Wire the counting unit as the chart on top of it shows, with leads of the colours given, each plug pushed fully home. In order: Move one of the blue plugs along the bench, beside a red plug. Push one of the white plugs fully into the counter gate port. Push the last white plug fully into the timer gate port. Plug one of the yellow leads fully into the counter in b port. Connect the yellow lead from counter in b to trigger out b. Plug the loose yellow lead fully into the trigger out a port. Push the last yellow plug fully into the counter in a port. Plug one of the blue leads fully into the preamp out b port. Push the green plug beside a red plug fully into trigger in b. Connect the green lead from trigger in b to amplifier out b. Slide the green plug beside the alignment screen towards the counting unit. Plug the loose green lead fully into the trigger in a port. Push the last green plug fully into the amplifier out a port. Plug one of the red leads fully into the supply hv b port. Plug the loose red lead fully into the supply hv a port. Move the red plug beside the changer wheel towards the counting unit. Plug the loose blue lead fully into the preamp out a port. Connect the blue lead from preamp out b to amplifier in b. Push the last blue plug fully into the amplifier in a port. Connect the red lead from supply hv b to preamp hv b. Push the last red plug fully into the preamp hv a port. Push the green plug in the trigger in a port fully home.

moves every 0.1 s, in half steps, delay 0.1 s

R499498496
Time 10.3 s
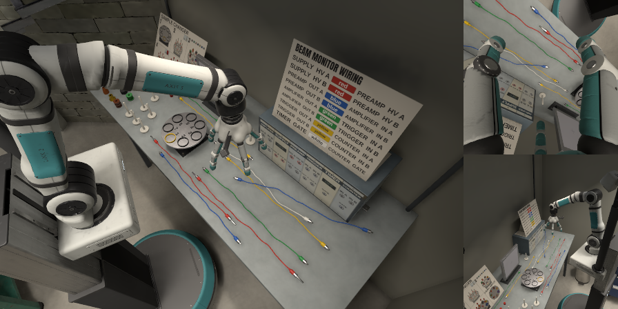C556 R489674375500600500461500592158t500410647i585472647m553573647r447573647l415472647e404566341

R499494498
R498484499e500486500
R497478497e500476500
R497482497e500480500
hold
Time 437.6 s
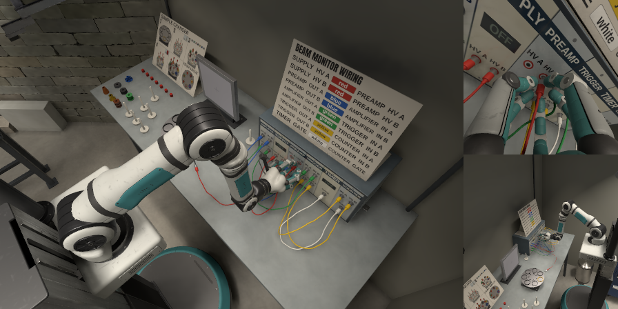C556 R541728388574529560558516420027t500479647i519494647m512517647r486518647l481494647e476610341

Rt500505500i494502500m497496500r504496500l506502500
Rt500505500i494502500m497496500r504496500l506502500
Rt500505499i494502499m497495499r504495499l507502499
Rt500505500i498500499m497495500r504495500l502500499
Rt500501500m497496500r504495500
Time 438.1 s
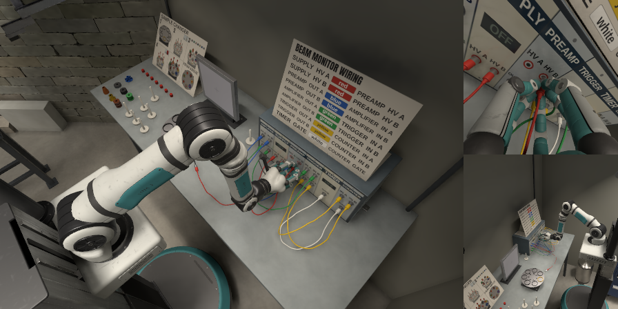C556 R541728388574529560558516421013t500486647i513496648m508511647r491512647l487496648e476610341

Rt500503498i492502496m497496497r503496497l509502496
R500498500t500511494i482505491m491488491r509488491l519506490
Rt500517490i474508484m487482485r514482484l527509483
Rt500518489i473509481m485480483r515480483l528509480
hold
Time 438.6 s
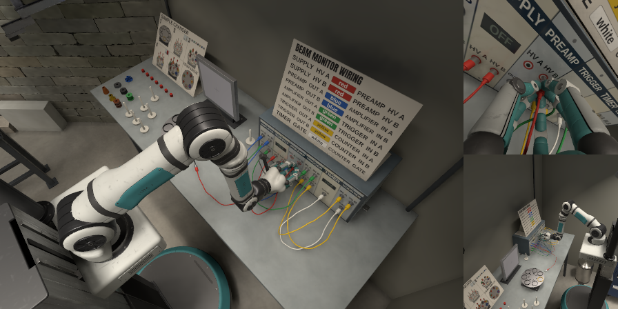C556 R541728388574529561559516421009t500488646i512497647m507510646r492511647l488497648e476610341

R502498499499500502500
R502496501495500505500
R505496505i474508482
R510498507
R513498511
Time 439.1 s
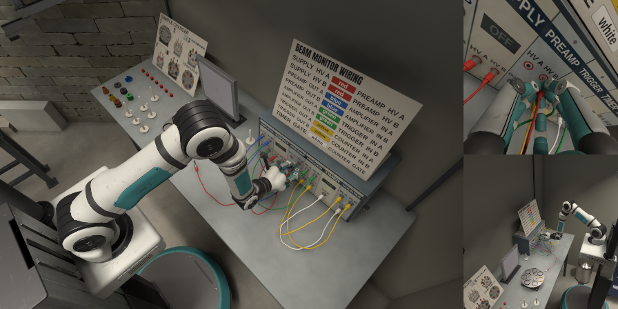C556 R542728388573532560558516420008t500489646i511497647m507510646r492511647l488497648e475609341

R516498512
R518498513
R518498513
R516498514
R516498512
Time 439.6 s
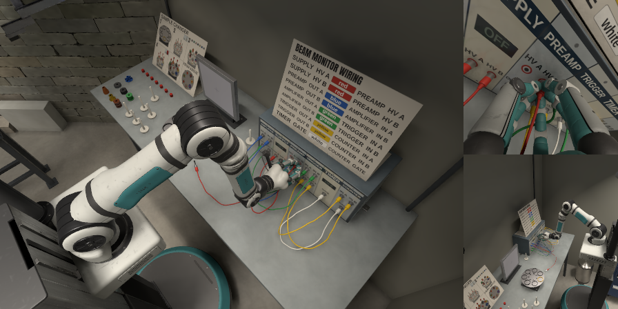C556 R544728390573532560558516420008t500489646i511497647m506510646r492511647l488497648e475609342

R516498512
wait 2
R513498509t500514491i478506484m489483486r513482485l525507483
R510498505t500502496i491502493m497494494r505493493l510502492
R507496502t500489499i508496498m506506499r496506498l493497497
R504496501t500485501i514494500m509511501r493511500l487495499
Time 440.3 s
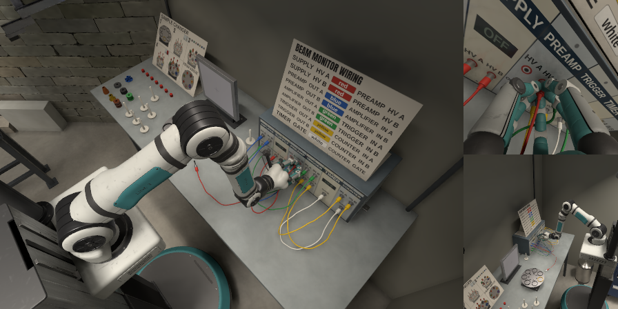C556 R544728390573532560558516420009t500488646i511497646m506510646r492511647l488497648e475609342

R499496498t500484502i516494501m510512502r492512501l486495500
R494498493t500492502i512496502m507509502r493511502
R490498488i504499501m503503501r494508502l496498501
R490496486t500499500i502499500m501502500r495507501l498499500
R485488484495500505500t500498500i502500500m501502500r495506500l498499500
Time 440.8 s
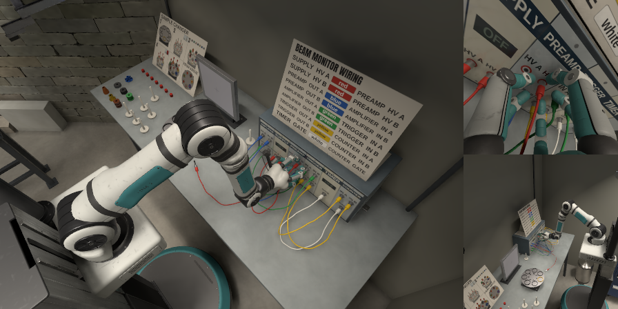C556 R544728390573532560558516420039t500473647i526491646m516522647r484523646l474492646e475609342

R480480483489500512500r496505500
R480464481484500517500
R480452483481500522500r499501500
R480442483479498527500r501499500
R474440482476496526500r503496500
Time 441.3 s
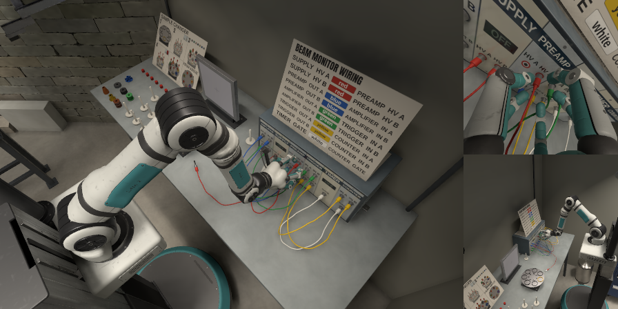C556 R539721385569547556556514419047t500471647i528491646m517524647r479529647l472491647e467595338

R450452479481488514500r503496500
R424472480486478502500r503496500
R409494487492472500500
R405510496494472502500r501499500
R404522505495474504500
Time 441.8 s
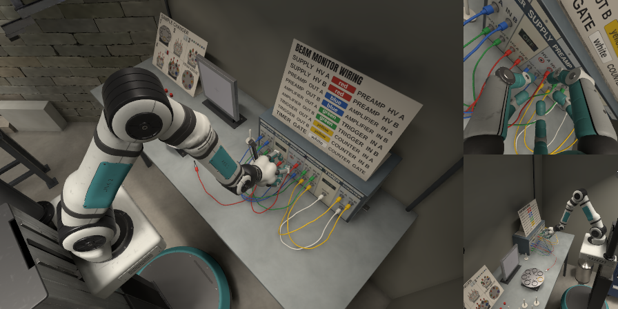C556 R520712381553563557568508427043t500471647i528491646m517524647r483524647l472491647e452578331

R403528511493474506500
R406530512494474508500
R410530511496474507500
R410530513496472507500
R410530513496472509500
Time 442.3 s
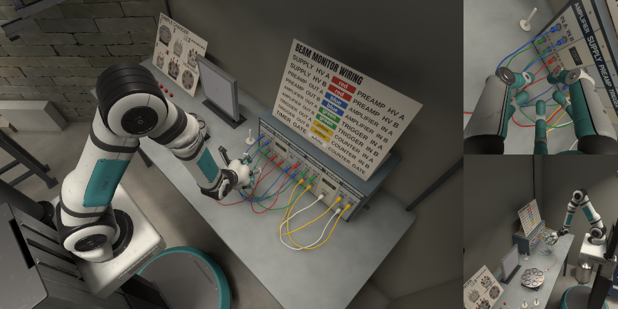C556 R496720384537568563582508443043t500471647i528491646m517524647r483524647l472491647e451578334

R411532515498472509500
R411534517498472509500
R412540519498470509500
R416544520498468509500
R418548519499468511500
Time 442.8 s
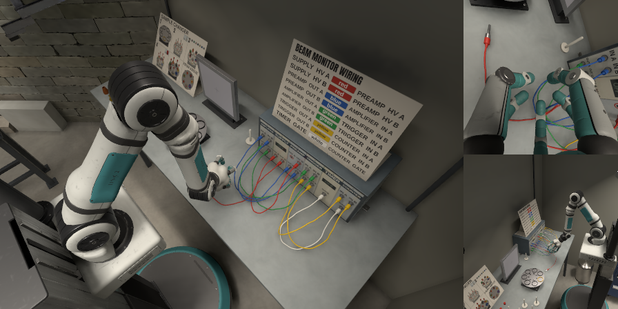C556 R469731390512572568594514469043t500471647i528491646m517524647r483524647l472491647e455586344

R423550520501466510500
R429554520502466508500
R438554522504466507500
R452550520505470505500
R468542513505476505500
